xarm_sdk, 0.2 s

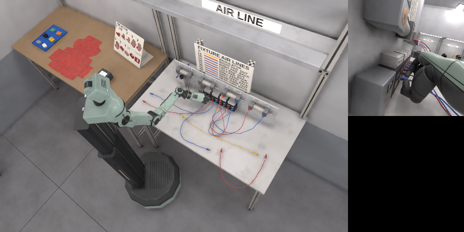R 645 399 49, 62 10 -78, 69 -55 47, 0, tips 21 42 128, 25 67 131, 8 54 76, -13 51 68. Base. Camera 609 -826 1925, -12 50 -86, 99 -2 -15
arm.set_servo_cartesian([645.4, 399.1, 49.3, 148.9, -24.0, 65.2])
arm.set_gripper_position(0)
arm.move_thumb(21.4, 42.3, 128.3)
arm.move_index(24.5, 67.1, 131.0)
arm.move_middle(8.4, 53.9, 75.6)
arm.move_ring(-13.4, 51.5, 67.7)
base.move(0.0, 0.0, 0.0)

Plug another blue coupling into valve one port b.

arm.set_servo_cartesian([649.8, 406.5, 50.1, 148.9, -24.2, 65.4])
arm.move_thumb(26.5, 65.0, 114.6)
arm.move_index(29.5, 45.1, 116.0)
arm.move_middle(8.4, 53.9, 75.5)
arm.move_ring(-13.4, 51.4, 67.8)
base.move(0.1, 0.0, 0.0)
